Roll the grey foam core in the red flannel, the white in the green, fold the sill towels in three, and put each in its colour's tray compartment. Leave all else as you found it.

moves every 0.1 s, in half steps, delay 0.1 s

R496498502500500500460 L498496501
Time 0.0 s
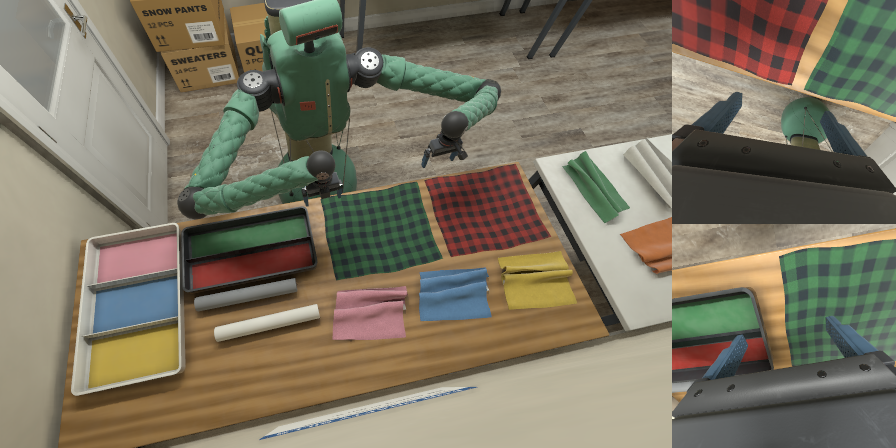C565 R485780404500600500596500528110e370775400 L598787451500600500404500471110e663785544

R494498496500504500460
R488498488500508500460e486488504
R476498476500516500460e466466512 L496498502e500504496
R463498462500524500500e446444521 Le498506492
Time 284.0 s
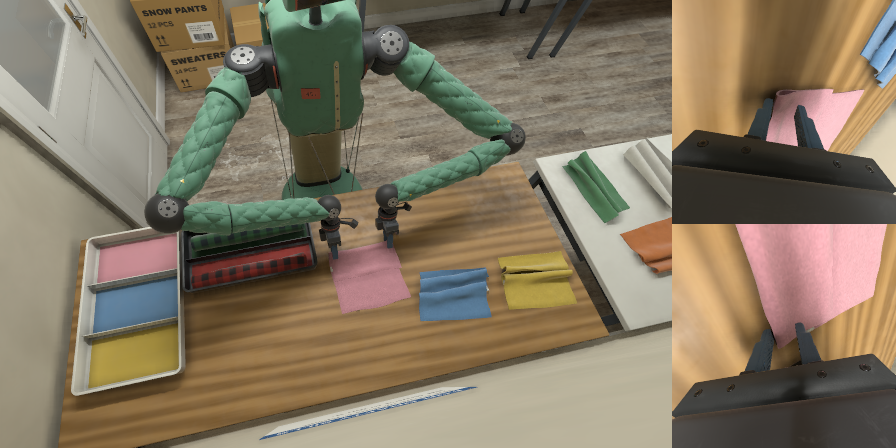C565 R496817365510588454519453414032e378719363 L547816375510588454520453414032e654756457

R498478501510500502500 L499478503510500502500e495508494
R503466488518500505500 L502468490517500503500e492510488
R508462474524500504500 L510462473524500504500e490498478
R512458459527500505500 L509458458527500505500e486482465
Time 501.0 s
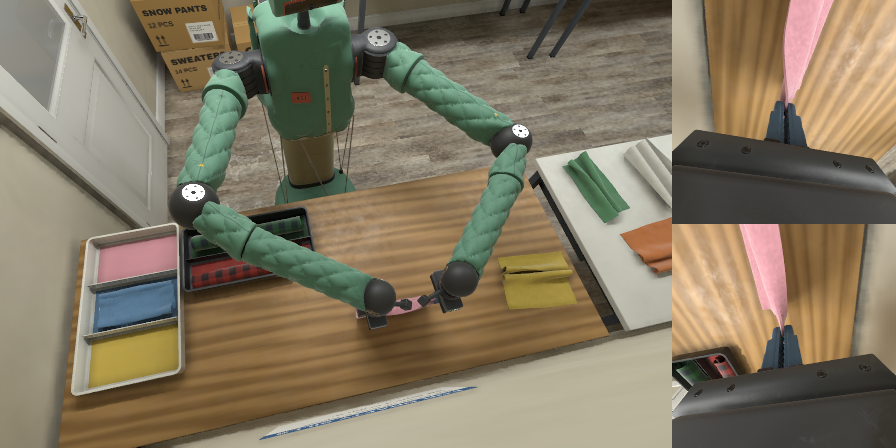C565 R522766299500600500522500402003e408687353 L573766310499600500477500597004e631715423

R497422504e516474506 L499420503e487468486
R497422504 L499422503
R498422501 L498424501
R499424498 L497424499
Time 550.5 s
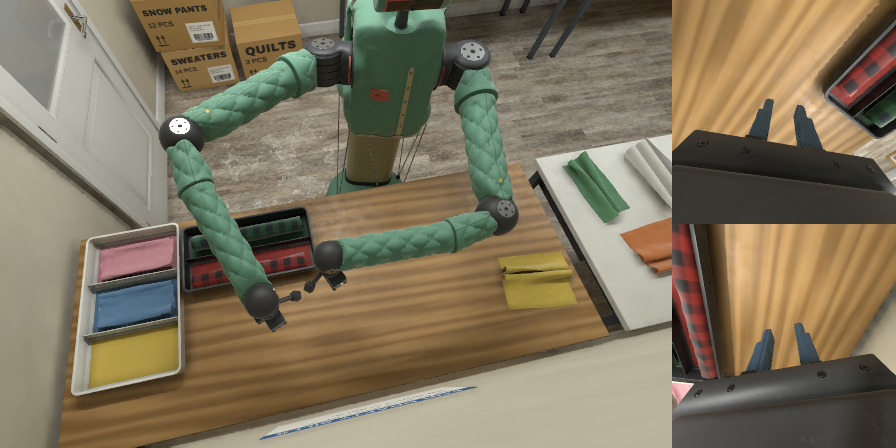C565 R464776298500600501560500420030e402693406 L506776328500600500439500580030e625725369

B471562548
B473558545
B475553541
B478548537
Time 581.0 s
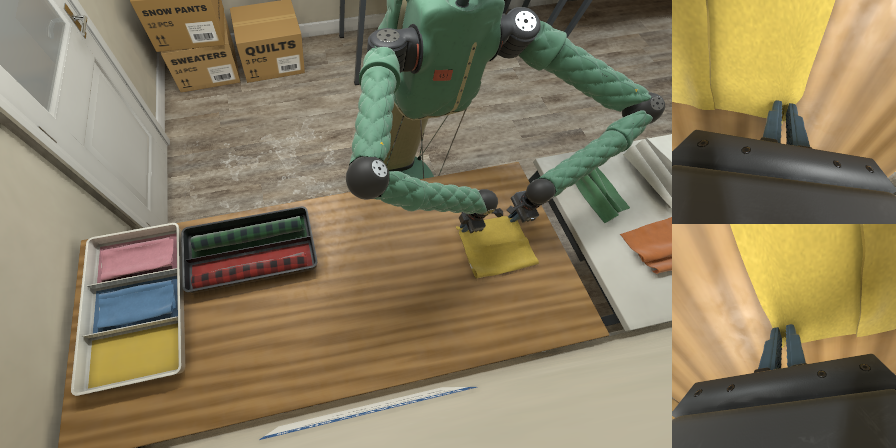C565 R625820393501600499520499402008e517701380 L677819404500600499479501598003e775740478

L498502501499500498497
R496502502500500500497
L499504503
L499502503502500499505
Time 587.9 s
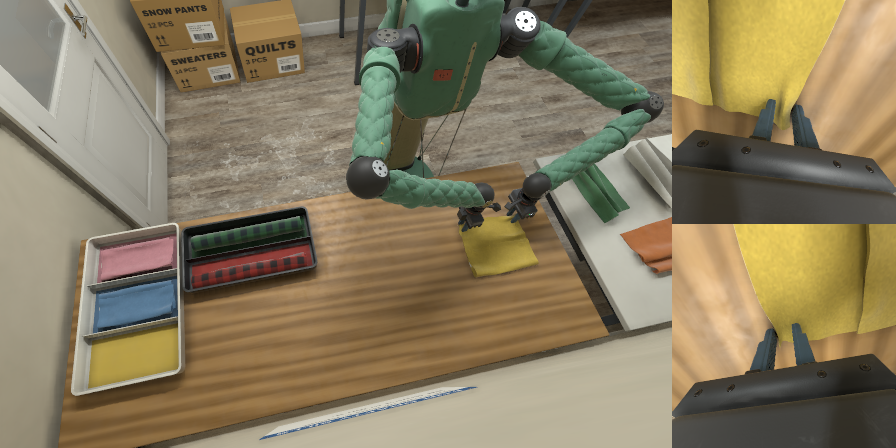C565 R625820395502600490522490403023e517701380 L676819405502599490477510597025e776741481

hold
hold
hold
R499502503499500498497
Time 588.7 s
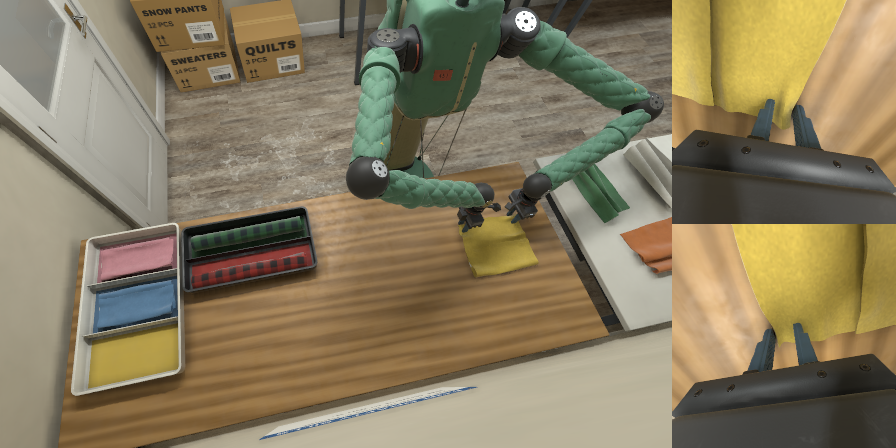C565 R625820395503599490522489403027e517701380 L676819405502599490477510597027e776741481

R499502503498500501490 L498500501497500499490
R498502501497500499490 L497500499497500499490
R499500498497500499493 L499500498497500499493
R500500496496500497500 L499500494496500500500
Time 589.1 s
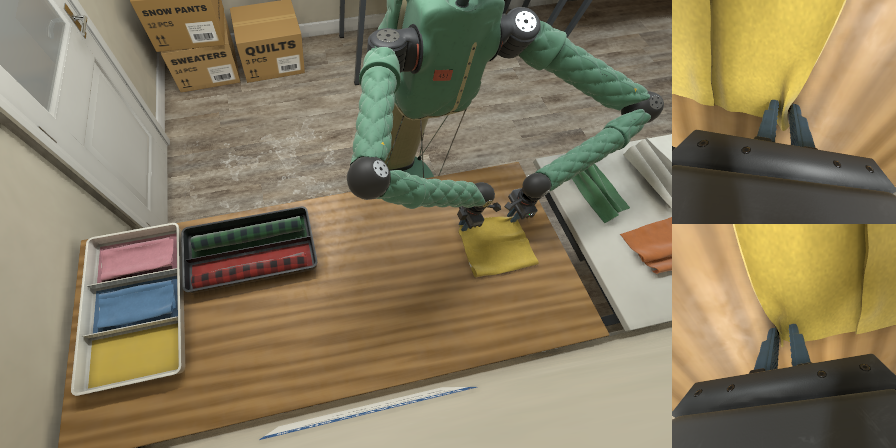C565 R625820395502599489522489403016e517701379 L676819405502599489477511597018e776741481

L499500494495500498500
R499500498497502499500 L500500496495500498500
hold
R500500500497500499500
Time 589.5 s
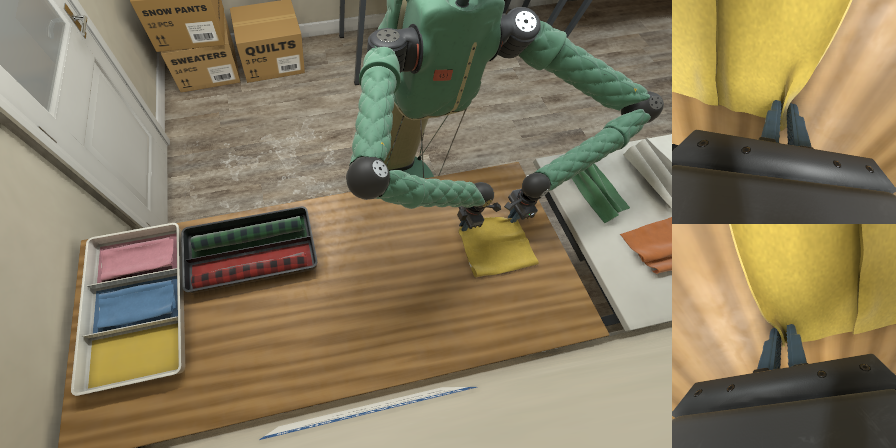C565 R625820394503599487521487403010e517701380 L677819403503599486478514596011e776742481

R498500501
hold
hold
R498500501500500500495 L499500498500500500495
R497502499500500500495 L498500496500500500495
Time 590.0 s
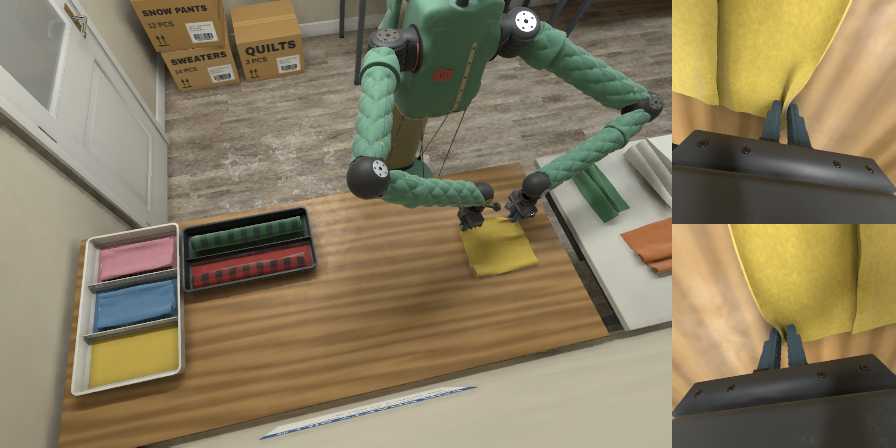C565 R625820394503599486522486403010e517701380 L677819403503599486478514596011e776742481

R498500496500500500495 L498500496498500501495
R498500496 L498500496
R496502497 L500500496
R497500499 L500500496
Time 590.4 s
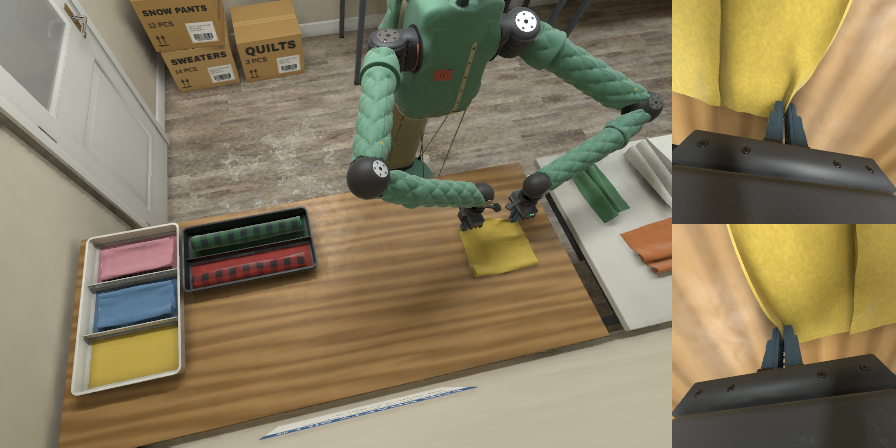C565 R625820393503599486522486403004e517701380 L677820403502599485477515596005e776742481

R497500499 L498500496502500499490
hold
hold
hold
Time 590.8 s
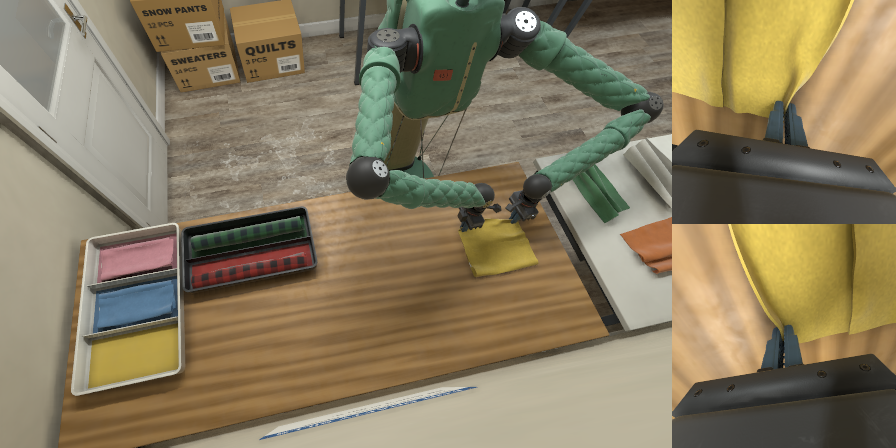C565 R625820393503599487522486403004e517701380 L677820402503599486477514596004e776742481

hold
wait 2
R497494499 L498494501
R498486496503498501500 L497486499502500499500
R499474494505498502500 L498474496504500500500
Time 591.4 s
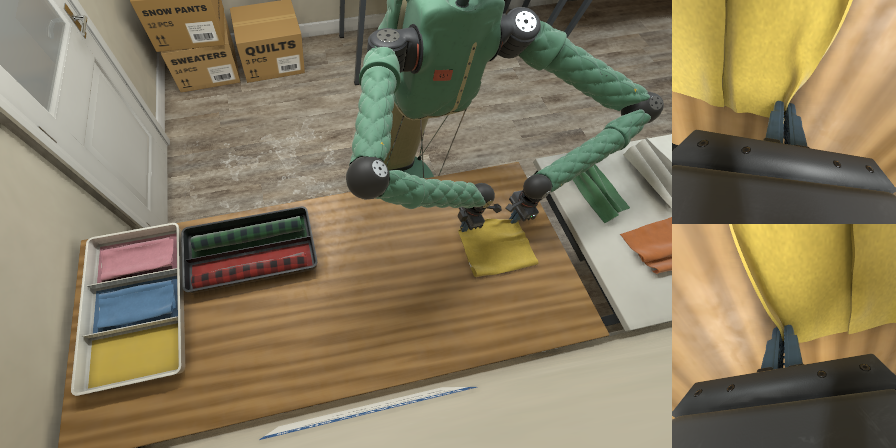C565 R625819392503599487522487403004e516700380 L677819401503599487477514596004e776741480

R501464493507500501500 L500464496507500501500
R501456488509500500500 L501456493510500502500
R503456483510500502500 L502456490512500501500
R505456478512500503500 L501458484512500503500
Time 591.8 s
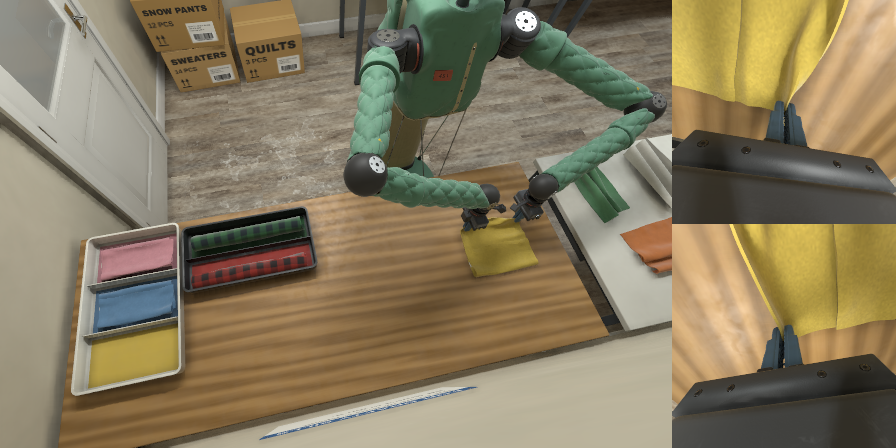C565 R626811390502600493522493403004e514696380 L677811400501600493477507597004e775738478

R506462475515500504500 L503462479514500502500
R506466471517500503500e506496499 L503466474517500503500
R505468469517500503500 L504470470517500503500
R505472464517500503500 L504474467518500505500
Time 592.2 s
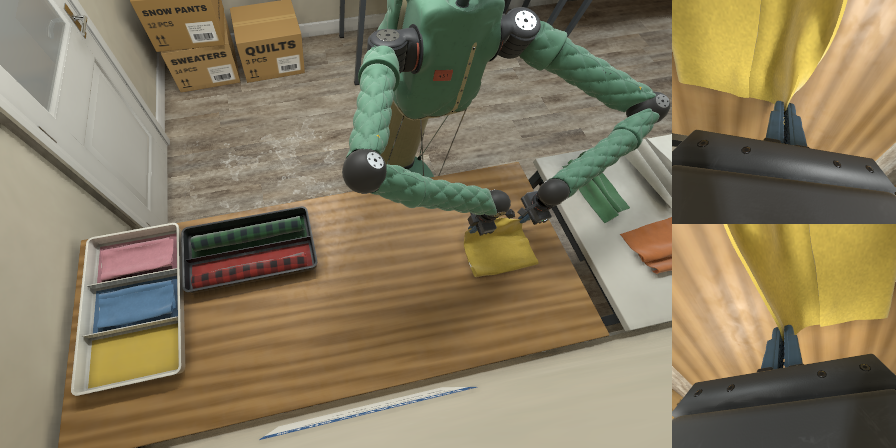C565 R627805385500600503522503403004e514694381 L678805395499600502477498597004e774736475

R505478463518500505500 L505478464518500505500
R506482460520500504500 L507482464520498504500
R506488460520500504500 L506488466519500502500
R506492460520500504500 L505492464520500504500e470500454
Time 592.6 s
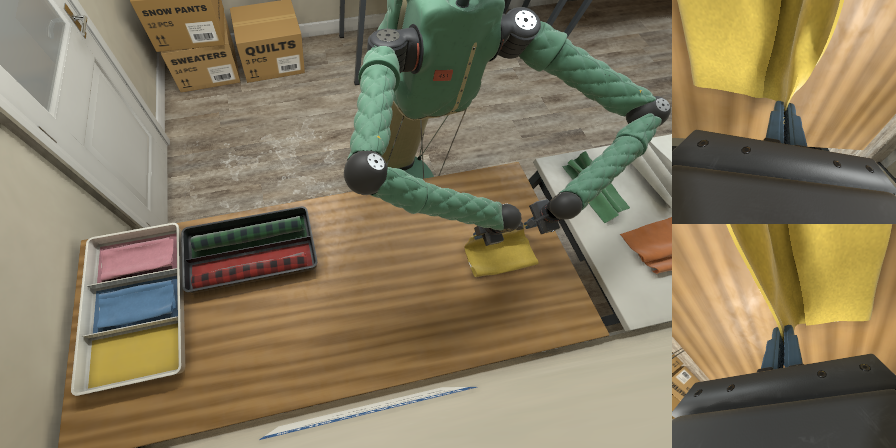C565 R629801376497599516522517404004e515695380 L680802387496599515477484596004e771734469

R508494461520500504500 L506494462520500504500
R508498461520500504500 L509498463520500504500
R509504463520500504500 L506502466520500504500
R509510463520500504500 L505506464520500504500
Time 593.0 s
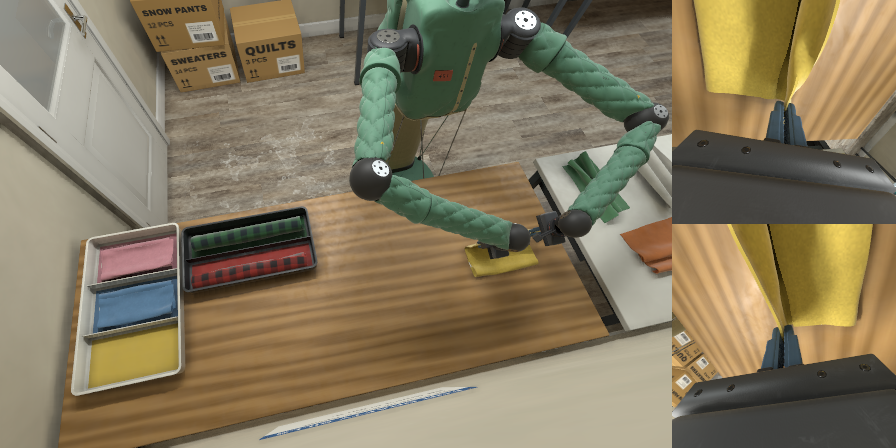C565 R631801367493594532521533408004e520702379 L682802379492595531478468592004e764734460

R507514464520500504500 L505510464520500504500
R506520466520500504500 L506518466520500504500
R505522469520500504500e557546493 L506522471520500504500
R504528470518500505500 L507526472520500504500
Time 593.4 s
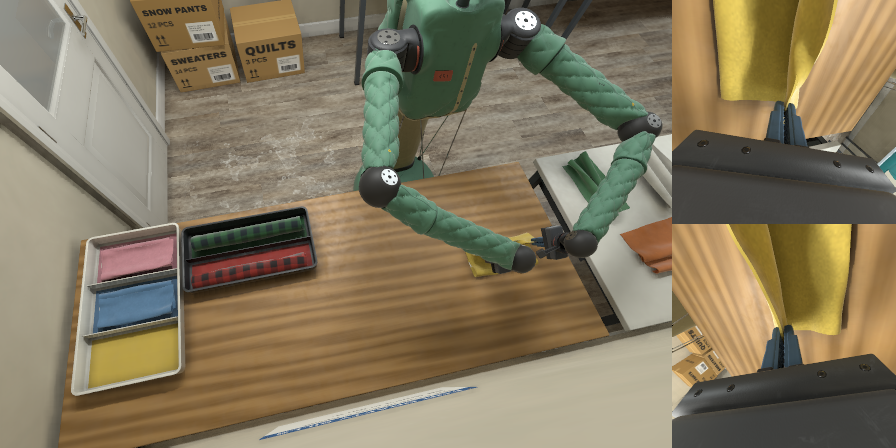C565 R633804360491590544520545413004e526707378 L684805372490590542479457588004e759737454

R504528471518500505500 L504526476520500504500
R503530479515500504500 L502528481516500501500
R501526484512500503500 L500526487512500501500
R499520489508500503500 L498520492510500502500e466514470
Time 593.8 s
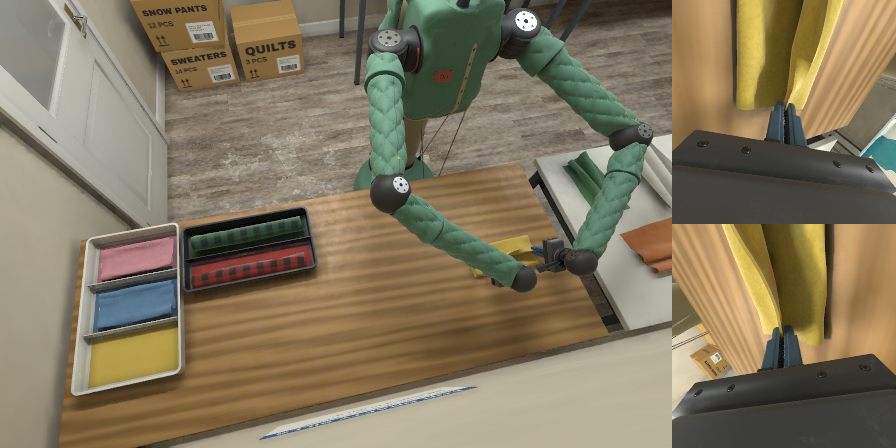C565 R634812354488583555518556420004e535717377 L685812366487583554481445581004e751742447

R499512494505500502500 L500512496e471510476
R499506498
hold
hold
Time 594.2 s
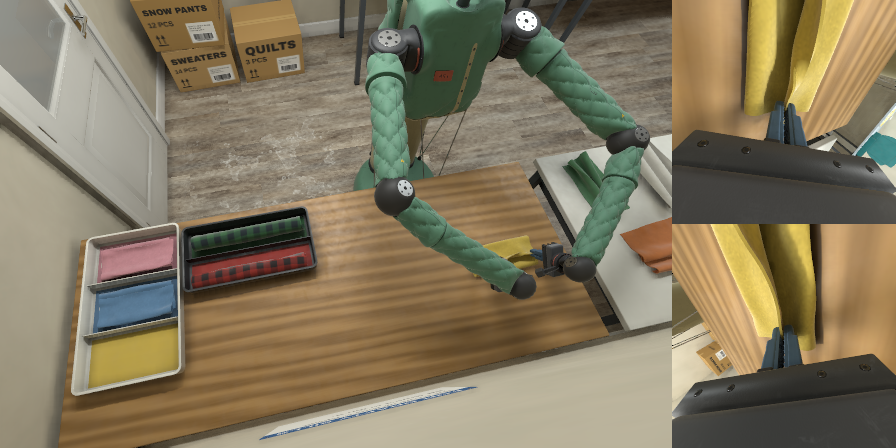C565 R634814353487581557518559421004e538719378 L685813366487582556481442579004e750742445

L498498501502500499500
hold
hold
hold
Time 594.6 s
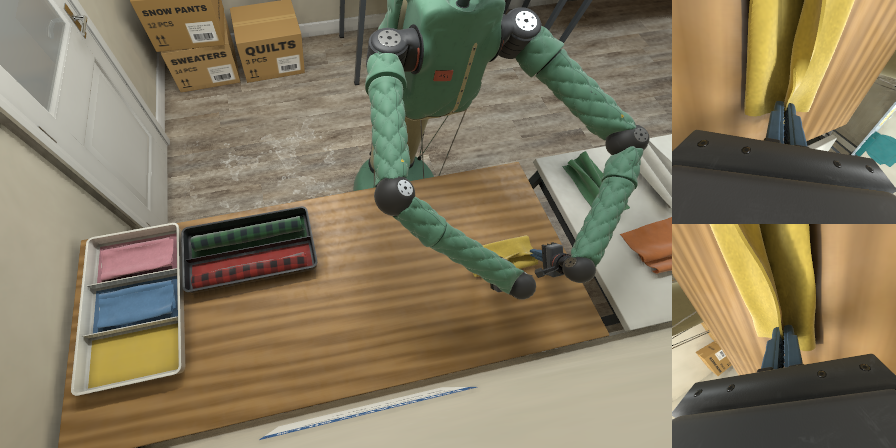C565 R634814353487581557518559421004e538719378 L685814366487581557481442579004e749742445

hold
R496496502
hold
R496496502
hold
hold
L496496502
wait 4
R498496501500500500536 L498496501500500500536
hold
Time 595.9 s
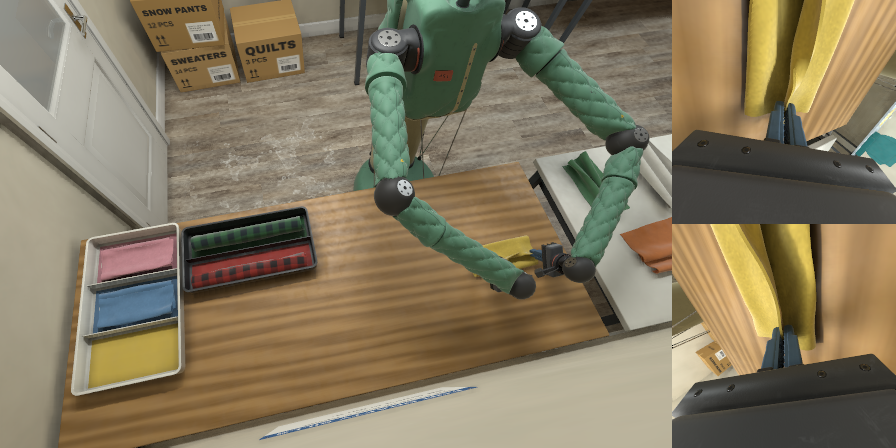C565 R634814353487581557518559421004e538719377 L685814366487581557481442579004e749742445

hold
hold
hold
hold
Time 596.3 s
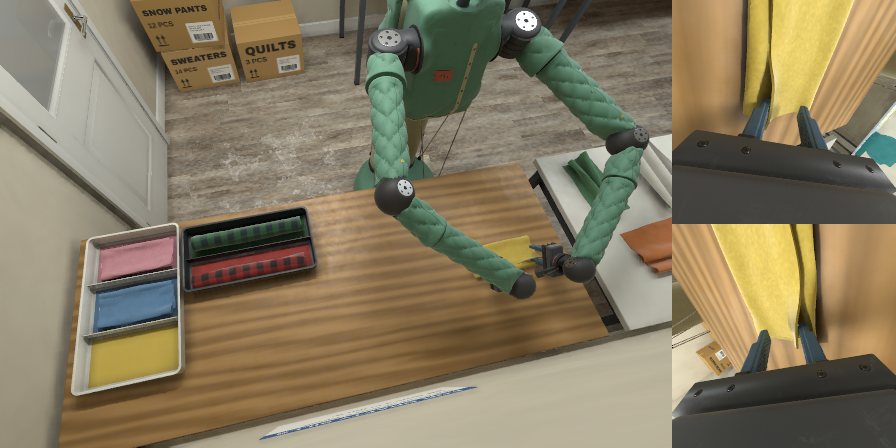C565 R634813353487581557518559421040e538719378 L685814365487581557481442579040e749742445

R497492499497500499500 L499490498497500499500
R499484498492500497500 L501482493493500499500
R500472496485500496505 L503470488485500496505
R500464496480500494500 L503462488478500495500
R500460496472500493500 L500458491472500493500
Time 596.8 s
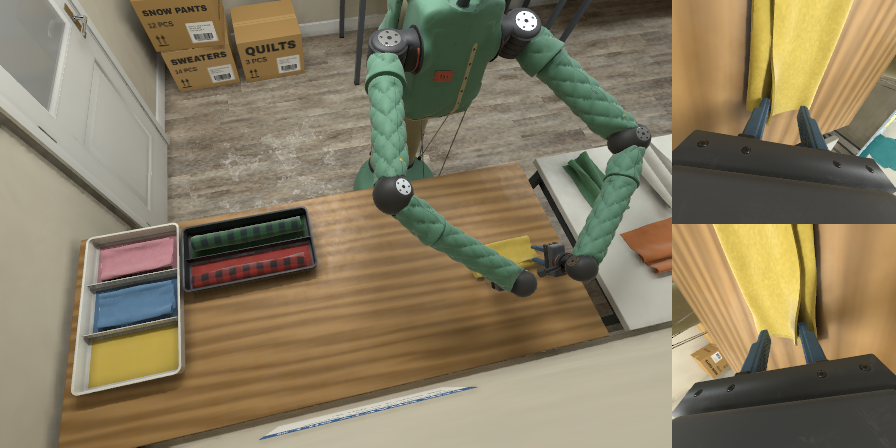C565 R634811352488584553519554418040e536716377 L686811364488584552480446582040e751740446

R499464498468500493500 L500462496468500493500
R499468503468500493497 L496468500468500493500
R497474508468500493500 L496474506466500494500e525484521
R493480514465500492500e478462504 L492480515465500492500
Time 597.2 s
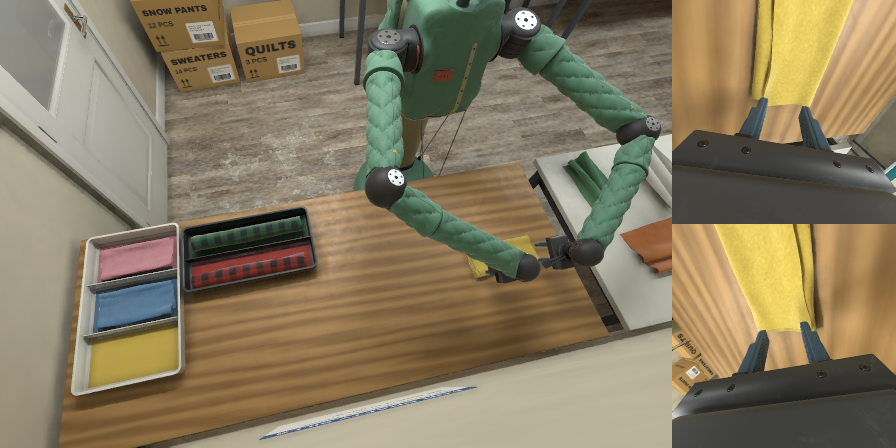C565 R635804352492594534521535409045e529706378 L686804363492594533478466591045e757735451

R492488526465500492500e478462506 L492486526467500491500
R492490535465500492500 L489490534467500491503
R488498541468500493500 L487500539468500493500
R490502544468500493500 L486504542466500494500
